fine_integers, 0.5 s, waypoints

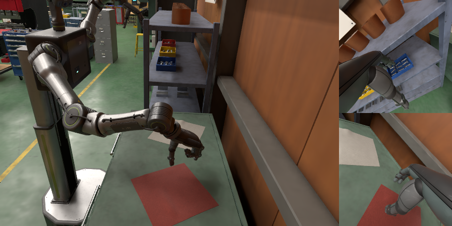R 748 -605 1149, 0 0 -100, 89 47 0, 81, tips 18 6 148, 28 102 149, 8 106 149, -12 48 79, -25 46 71. L 400 406 1498, 0 0 -100, -100 0 0, 114, tips 18 13 147, 25 -124 148, 5 -125 149, -15 -125 145, -33 -123 122. Camera 681 -1287 1707, 0 88 -47, 100 2 5
74769,-60519,114865,-16232,-26876,-44,8082,1813,556,14822,2806,10241,14938,756,10596,14910,-1178,4766,7891,-2547,4648,7111,40025,40648,149783,22190,-22230,-28,11420,1790,1265,14699,2508,-12412,14841,475,-12453,14910,-1491,-12524,14467,-3342,-12297,12238

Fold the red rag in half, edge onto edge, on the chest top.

74668,-60501,113389,-16239,-26877,-47,4478,1810,2504,14822,2807,8688,14945,753,8789,14914,-1182,4775,7878,-2503,4626,7158,40043,40648,149779,22193,-22234,-8,11420,1788,1258,14701,2510,-12407,14843,475,-12448,14911,-1494,-12523,14467,-3344,-12295,12239
